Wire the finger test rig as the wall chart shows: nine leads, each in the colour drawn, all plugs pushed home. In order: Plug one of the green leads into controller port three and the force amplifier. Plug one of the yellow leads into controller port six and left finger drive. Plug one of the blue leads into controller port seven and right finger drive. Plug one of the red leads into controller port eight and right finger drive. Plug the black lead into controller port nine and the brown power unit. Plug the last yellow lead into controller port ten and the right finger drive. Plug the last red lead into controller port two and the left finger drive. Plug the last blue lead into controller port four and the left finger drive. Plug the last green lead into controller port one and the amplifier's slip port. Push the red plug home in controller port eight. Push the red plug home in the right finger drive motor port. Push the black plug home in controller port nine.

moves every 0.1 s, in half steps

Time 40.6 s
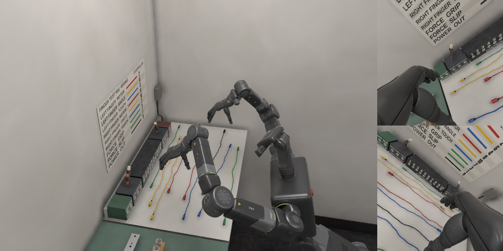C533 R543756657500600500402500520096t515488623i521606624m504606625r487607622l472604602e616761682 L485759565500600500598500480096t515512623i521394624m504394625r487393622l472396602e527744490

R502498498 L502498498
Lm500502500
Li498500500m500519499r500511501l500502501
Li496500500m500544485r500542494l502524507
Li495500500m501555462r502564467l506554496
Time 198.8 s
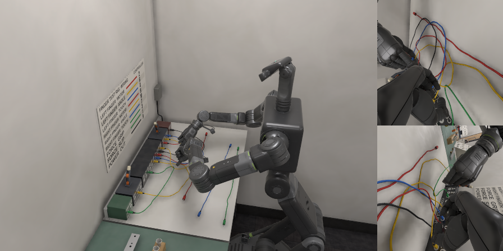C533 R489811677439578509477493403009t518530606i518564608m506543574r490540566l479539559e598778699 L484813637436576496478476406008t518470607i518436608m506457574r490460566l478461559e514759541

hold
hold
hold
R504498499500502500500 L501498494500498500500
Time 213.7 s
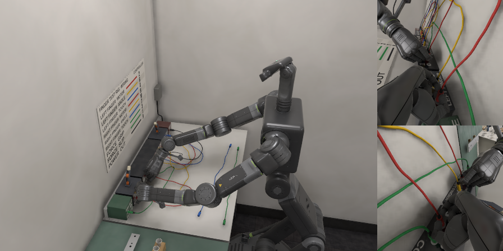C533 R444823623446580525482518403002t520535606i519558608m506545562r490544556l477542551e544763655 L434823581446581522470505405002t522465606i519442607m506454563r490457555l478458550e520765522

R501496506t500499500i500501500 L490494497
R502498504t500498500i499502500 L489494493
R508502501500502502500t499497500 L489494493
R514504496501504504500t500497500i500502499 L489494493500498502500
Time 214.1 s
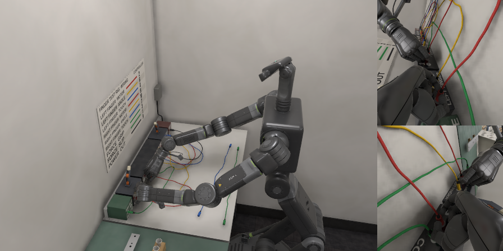C533 R444823623445580525481518403005t520533606i519560608m506545562r490544556l477542551e545765657 L434823581446581522470505405002t522465606i519442607m506454563r490457555l478458550e519765522

R520504495501506506500i499502499
R518504496501506506500t501498500
R512500496t499500500i499501500m500499503r500499502l501498502
Lt497480487
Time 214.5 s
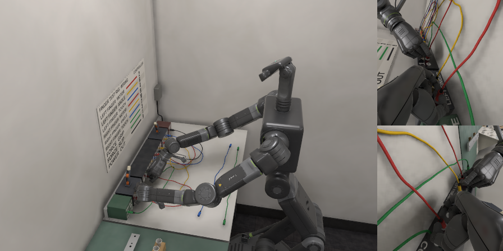C533 R447824622443578528477517404008t520530606i518562607m506545563r490543556l478542551e549768660 L434823580446581522470505405002t521465606i519442607m506454563r490457555l478458550e519765522

Rl500500501
Rt499500500m500500505r500500503l501499502
Rt499500500m500500506r500498506l501498503
Rt499500500i500501501m500500506l501498504
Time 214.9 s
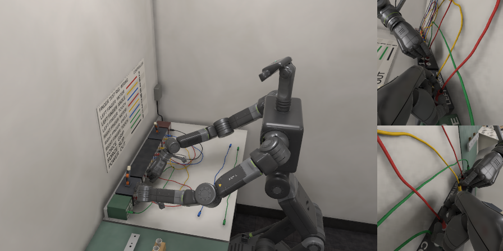C533 R447824622443578528477517404007t519531606i518562607m506544569r490542560l478540554e549769660 L434823580446581522470506405002t521465606i519441607m506454563r490457555l478458550e520765522

Rt499500500m500500505r500500503l501498503
R500498498m500500502r500500502l500500502
Rm500500502r500500502l500500502
hold
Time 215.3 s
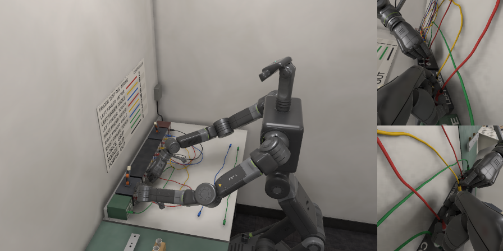C533 R447824622443578528477517404008t518531606i518563608m506544573r490541564l478539558e549768659 L434823580446581522470505405002t520465606i519441607m506454563r490457555l478458550e520765522

Rl501500502 Lt497481487
Rr500499501
hold
Rt500505500i500495500 L492492497t498489494i502511495
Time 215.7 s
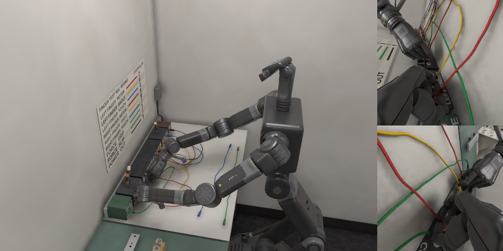C533 R447824622443578528477517404008t518531606i518563608m506544574r490540566l479539559e549768659 L434823580446581522470505405002t520465606i519441607m506454563r490457555l478458550e520765522

R504498503 L494492497t501500500i500501500
Ri501495500 L498492496t500501500i500499500
Ri501495500 Lt500502500i499499500
Rt500498499i500498498 L506496499t500503500i500498499
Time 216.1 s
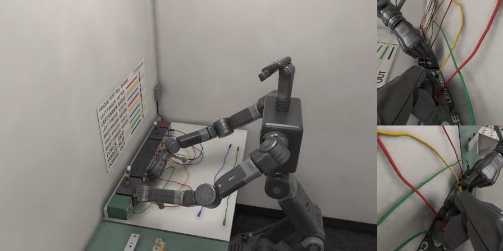C533 R447824622443578528477517404002t518535607i519559609m506544574r490540566l479539559e549769660 L433823580445581521471505404004t521466606i519440608m506454563r490457555l478458550e520765521

R504498501t500501498i500496497m500500498r500500498l500501499 L510498499500498502500t500503500
R502496502t501504496i501495496m500500497r500500497l500500497 L514500498501496504500i500498500
R498496500t501505497i501496498m500500497l501500497 L518504500501492504500t499501500m500501503r500502502l500501502
R494494501t501507497i501494498m500500497r500500497l501500497 L520502501502492504500t498500500m500501505r500501504l500502503
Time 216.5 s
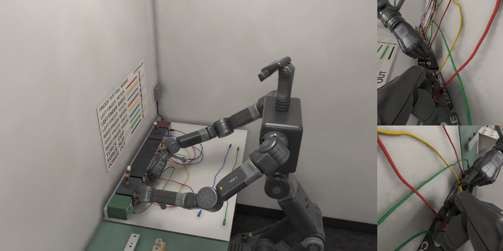C533 R447824622444578528477517404002t518534606i519558607m506544571r490540563l479539557e549769660 L435823579443580520474505404007t520469606i518438607m506455563r490458556l478458551e522767517

R494492503m500500497r500500497l501501497 L518502502t498500500m500500506l501503504
R495494505t499504499i500496499m500500497 L510500501500496502500t498500500m500500506r500501506l501501505
Rt499504499i501495498m500500497r500500497l500500498 Li499500500m500500505
R497494504m500500497l500500498 Lm500501504r500500504l500500502
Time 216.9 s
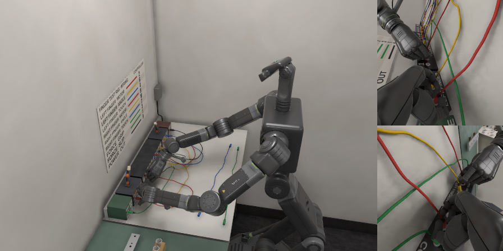C533 R447824622444578528477518404000t519536605i519556607m506544567r490540560l479540554e548768659 L437824579441579518477505403007t518469606i518437607m506455571r490459562l479460556e524769514

Rm500500497r500501497l500500498 Lm500501503r500500502l500500502
Rm500500497l500501498 Lr500500502
Lr500500502
Lr500500502l501500501
Rt499502499i500498499 Lt500495500i501505500l501500501
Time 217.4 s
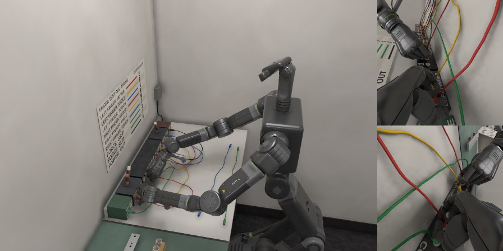C533 R447824622444578528477517404000t519536605i519556608m507544564r490541557l479540552e548768659 L437824579441579518477505403006t518469606i518437608m506457574r490459565l478461558e524769514

Rt500499500i500499500m500500501l500499501
R499496504i500501500
R501496504t500498500i500502500 L502496500i500505500
R502496502t500497500i500503500 Lt499504500i500505500
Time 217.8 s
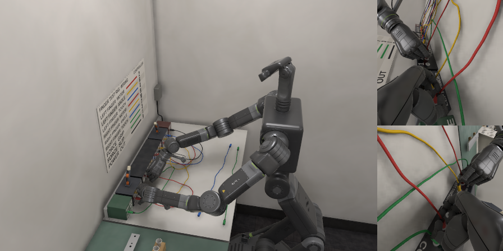C533 R447823622443578528477517404001t520535605i519557607m506544564r490541557l478540552e548768659 L437824579441579518477505403000t518464606i519442608m506457574r490459566l479461559e524769514

R508498499t500496501i500503500 Lt500503500i500501500
R510500497t500496500i500504500 L498496502t500498499i501502499m500500499r500500499
Rt499499500i499504500m500500502r500500502l501500501 L497494504t501494498i501504498m500500497r500500497l500500497
Rt499500500m500500505r500499504l500500503 L495492507
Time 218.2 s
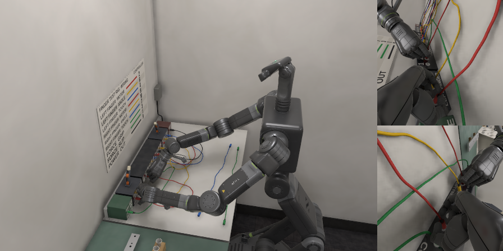C533 R448824622443578528477517404008t520530605i519562608m506544565r490541558l478539553e549769660 L437824579442579518477505403000t518466606i519444607m506456573r490459565l479461558e524769514

Rt498501501m500500506 L491492507t500493497i501506497m500500497r500500497
Rm500500506 L491492505m500500497r500500497l501499498
Rt499500501m500500505r500501504l500500502 Lm500500497l501499498
R500498502 Lm500500497r500500497l501499498
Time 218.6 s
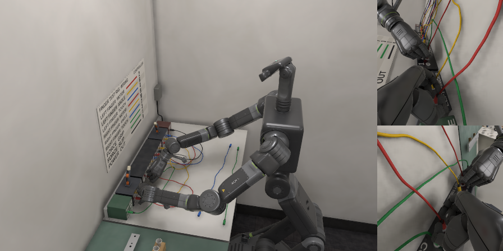C533 R448824622443578528477517404007t518531606i518563608m506543572r490540562l478539556e549769660 L437824579442579518476505403000t520464606i520446606m506456569r490459561l479460555e524769515

Rr500501503 Lm500500497r500500497l500500498
Rr500500502l501500502
Lm500500497r500499497l500500498
hold
Rl500500502
R502500504 Lm500499498r500499499l500499499
